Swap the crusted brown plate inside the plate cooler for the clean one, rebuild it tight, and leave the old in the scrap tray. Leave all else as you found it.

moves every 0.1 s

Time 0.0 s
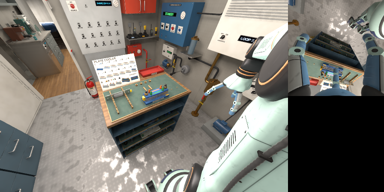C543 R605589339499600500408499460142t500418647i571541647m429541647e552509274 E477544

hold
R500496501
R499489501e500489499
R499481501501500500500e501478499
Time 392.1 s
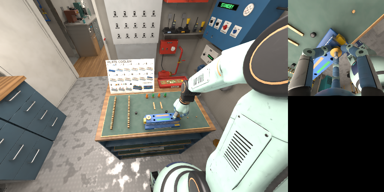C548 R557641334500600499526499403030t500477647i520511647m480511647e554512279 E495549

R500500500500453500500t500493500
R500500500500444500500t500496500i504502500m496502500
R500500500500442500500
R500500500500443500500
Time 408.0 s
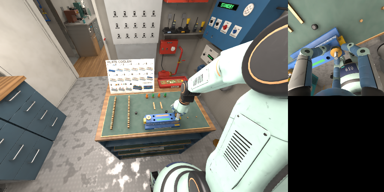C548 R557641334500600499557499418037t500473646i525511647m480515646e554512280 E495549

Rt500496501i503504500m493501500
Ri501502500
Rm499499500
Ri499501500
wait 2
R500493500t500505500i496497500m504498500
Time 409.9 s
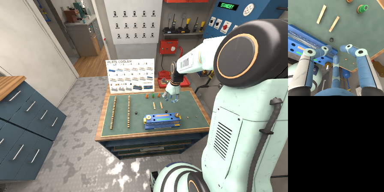C548 R547631363501600499597499525026t500479647i519511647m482511646e550519293 E495549

R486501537500455500500
R487500537500454501500
R487500536500454501500
R487501536501454501500
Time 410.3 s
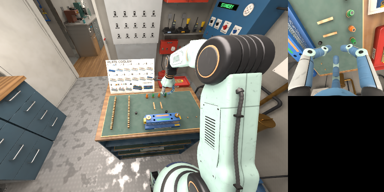C548 R542631377500600499566501575027t500478647i519511647m481511646e548527304 E495549

R487502536501455500500
R488507532500461500500
R490513526500468500500
R493521518500477501500
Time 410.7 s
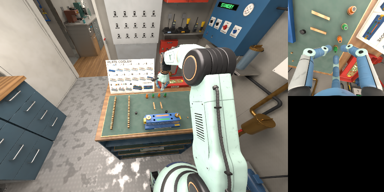C548 R537633391500600499509501600027t500478647i519511647m481511646e545538314 E495549

R496527510501486501500
R499529504501494500500
R500525501
R500514500
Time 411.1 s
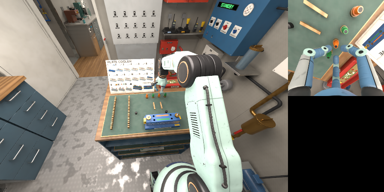C548 R535645395500600499491501600027t500478647i519511647m481511646e544545319 E495549

R500504500
hold
hold
hold
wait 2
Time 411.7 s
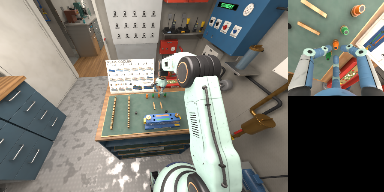C548 R535646395500600499491501600027t500478647i519511647m481511646e544545319 E495549

R500509499
R500518499
R500519499
R500514500
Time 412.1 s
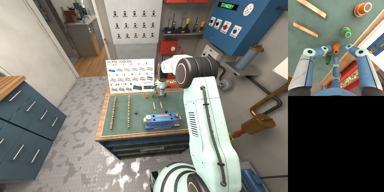C548 R535651395500600499491501600027t500478647i519511647m481511646e544547321 E495549

R500507500
hold
hold
hold
Rt500505500i495497500m503498501
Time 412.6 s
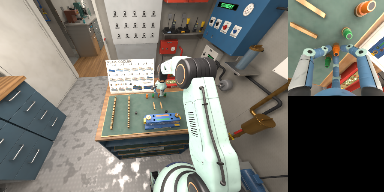C548 R535654395500600499491501600027t500478647i519511647m481511646e544548321 E495549

hold
Rt500505500i495497500m504497500
Rt500505500i495497500m505497500
Rt500505500i495497500m505497500
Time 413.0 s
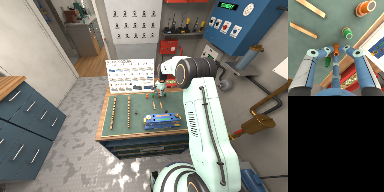C548 R535654395500600499491501600014t500486647i513507647m486508647e544548321 E495549

Rt500505500i495497500m505497500
Rt500501499i498499499m502499499
Rt500507496i491495494m509495494
Rt500513493i483490489m517491489
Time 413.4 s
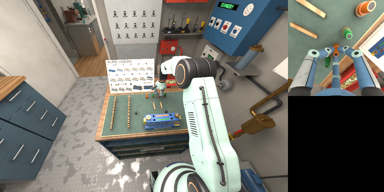C548 R535654395500600499491501600010t500487646i511506647m488507647e544548321 E495549

Rt500516491i479488486m521488486
hold
Ri480489487m520489487
hold
hold
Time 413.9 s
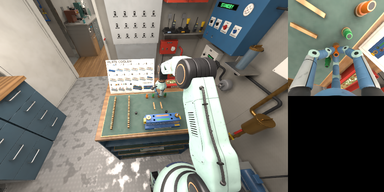C548 R535654395500600499491501600009t500488646i511506646m488507646e544548321 E495549

R500496500
R500492500
R500490500
R500490500
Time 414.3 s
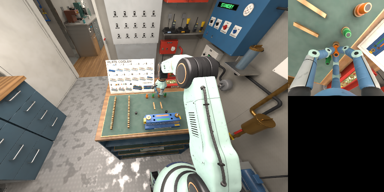C548 R535650395500600499491501600009t500488646i511506646m488507646e544547320 E495549

R500490501
R500488501
R500478500
R500469498
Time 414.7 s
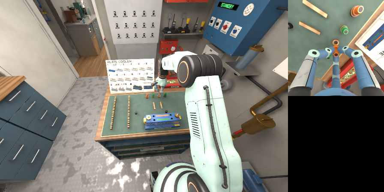C548 R535642395500600500491500600009t500488646i511506646m488507646e544544318 E495549

R501467493500499500500
R503471487500498500500
R506478475499496500500
R508487464499494500500
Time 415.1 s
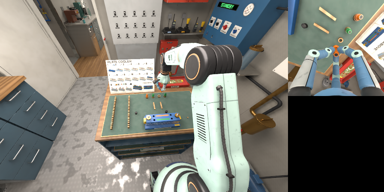C548 R537632387500600499487501599009t500488646i511506646m488507646e545534311 E495549

R510493456500493500500
R511497452500493500500
R511499449499493500500
R511500449499493500500
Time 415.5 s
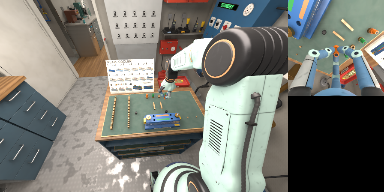C548 R542631366500600500476500597009t500488646i511506646m488507646e548522296 E495549

R511499449499492500500
R511499450499492500500
R511500451499493500500
R510502454499493500500
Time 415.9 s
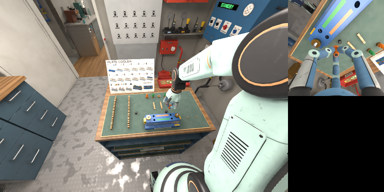C548 R546631344499600500465500594009t500488646i511506646m488507646e550513280 E495549

R507507467499495500500
R504512483
R502510495499499499500
hold
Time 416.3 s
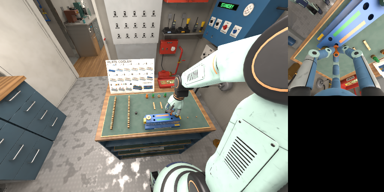C548 R548635337500600499462500592009t500488646i511506646m488507646e551511276 E495549

hold
hold
hold
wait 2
R499500499
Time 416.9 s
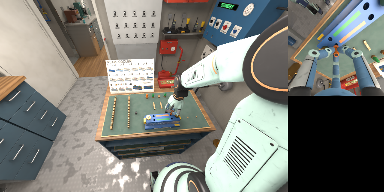C548 R548635337500600499462501592009t500488646i511506646m488507646e551511276 E495549

R498501498
R499503499
R500504500
R500504500
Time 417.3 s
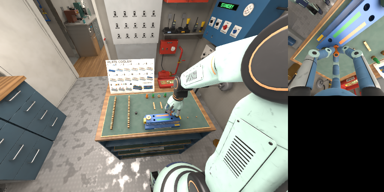C548 R548636337500600499462501592009t500488646i511506646m488507646e551511277 E495549

R500504500
R500503500
hold
hold
hold
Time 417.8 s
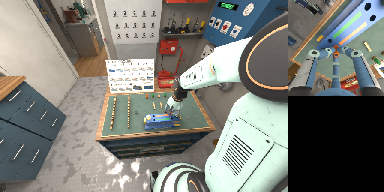C548 R548637337500600499462501592007t500489645i510506646m489506646e551512278 E495549

R500502500
R500504500
R500505500
R500505500t500513493i479489486
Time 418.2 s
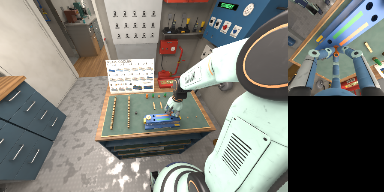C548 R548638337500600499462501592008t500489645i511506646m488506646e551512279 E495549

R500505499
R500505499
R500505499
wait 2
R500502499
R500500499
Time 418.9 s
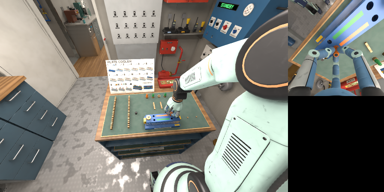C548 R548639337500600500462500592008t500488646i510506646m488506646e551512279 E495549

R500498500
R500497500
hold
R500497499
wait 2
Rt500507497i489495494m511494495
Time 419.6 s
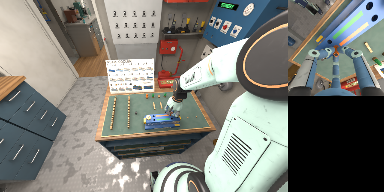C548 R548638336500600499462501592009t500488646i511506646m488506646e551512279 E495549

Rt500501500i499500500m501500500
Rt500498500i502501500m498501500
Rt500496499i503502499m497502499
Rt500491500i507504499m494503499
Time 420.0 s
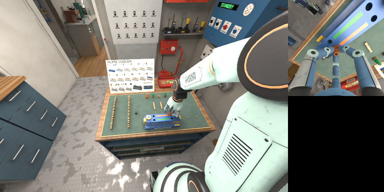C548 R548638336500600499462501592016t500485646i513508646m485508647e551512278 E495549

Ri507504499m494504499
Ri505503500m496502500
Rm499501500
hold
hold
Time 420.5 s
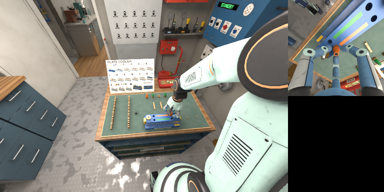C548 R548638336500600499462501592028t500478646i519511646m481511646e551512278 E495549

R500491500
R500483503
R500483514500502500500
R501488528500504500500
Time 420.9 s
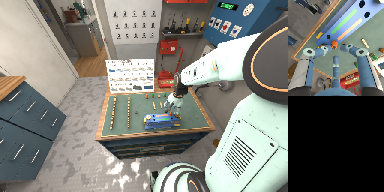C548 R548632341500600500464500593028t500478646i519511646m481511646e551511277 E495549

R501494540500506500500
R501499547500507500500
R501501550500507500500
R501501550500507500500
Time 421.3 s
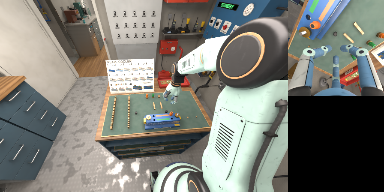C548 R548631361500600499473501596028t500478646i519511646m481511646e551517289 E495549

R501501549501507500500
R501501549501507500500
R501501549501507500500
R501502548501507500500
